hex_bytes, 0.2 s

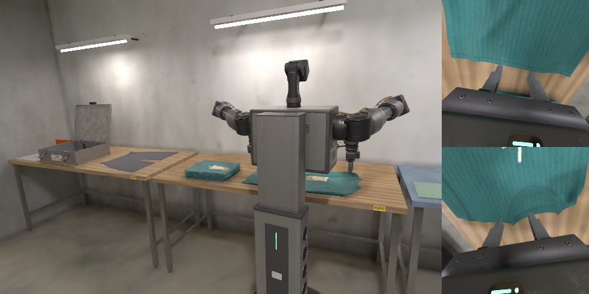R 728 546 1572, 1 100 2, 49 -2 87, 53. L 203 545 1863, 1 100 2, -49 3 -87, 53. Base. Camera 646, -1 23 97, 100 6 0

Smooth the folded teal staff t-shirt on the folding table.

7F169884E80080080085580896A8547E27F080784E800800800
